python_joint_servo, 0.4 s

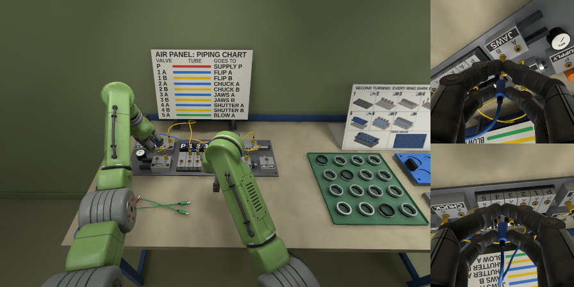R joints -26 -13 67 68 30 -112 -28, 567 5 165, 50 11 -86, -1 99 12, 0, tips 19 -7 146, 18 6 146, -18 12 147, -18 -12 147. L joints 8 28 42 48 61 -137 -78, 662 237 171, 19 -14 -97, 57 82 0, 0, tips 18 6 146, 18 -6 146, -18 -14 147, -18 10 147. Torso joints 775. Base. Head 0 46. Camera 115 1 743, 70 0 -72, 0 -100 0
right.servo_j([-0.455, -0.218, 1.171, 1.184, 0.519, -1.963, -0.490])
right.gripper.move(0.000)
right.move_thumb(0.019, -0.007, 0.146)
right.move_index(0.018, 0.006, 0.146)
right.move_middle(-0.018, 0.012, 0.147)
right.move_ring(-0.018, -0.012, 0.147)
left.servo_j([0.138, 0.484, 0.732, 0.836, 1.073, -2.384, -1.354])
left.gripper.move(0.000)
left.move_thumb(0.018, 0.006, 0.146)
left.move_index(0.018, -0.006, 0.146)
left.move_middle(-0.018, -0.014, 0.147)
left.move_ring(-0.018, 0.010, 0.147)
torso.move(0.775)
base.move(0.000, 0.000, 0.000)
head.move(0.000, 0.798)

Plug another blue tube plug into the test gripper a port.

right.servo_j([-0.491, -0.050, 1.157, 0.953, 0.555, -2.117, -0.409])
right.move_thumb(0.019, -0.004, 0.145)
right.move_index(0.018, 0.001, 0.143)
right.move_middle(-0.018, 0.005, 0.144)
right.move_ring(-0.018, -0.004, 0.144)
left.servo_j([0.138, 0.482, 0.735, 0.836, 1.075, -2.386, -1.352])
left.move_thumb(0.018, 0.003, 0.144)
left.move_index(0.018, -0.001, 0.143)
left.move_middle(-0.018, -0.005, 0.144)
left.move_ring(-0.018, 0.002, 0.143)
